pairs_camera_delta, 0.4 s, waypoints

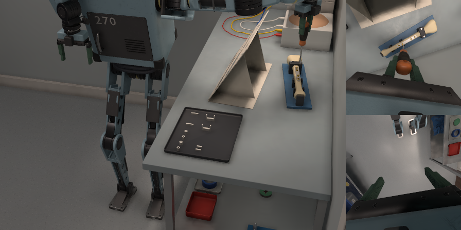R -387 -225 1903, 2 83 55, 96 14 -26, 110. L 532 -343 1908, 3 83 56, 76 -38 52, 31. Base. Camera 1060, -2 -83 -55

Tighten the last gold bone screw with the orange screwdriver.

R: position x=+0 y=+0 z=+0 | L: position x=-1 y=+4 z=-3 rotation rx=-1.4 ry=-35.5 rz=-24.0 grip=-9 | base forward=+0 left=+0 turn_left=+0.0
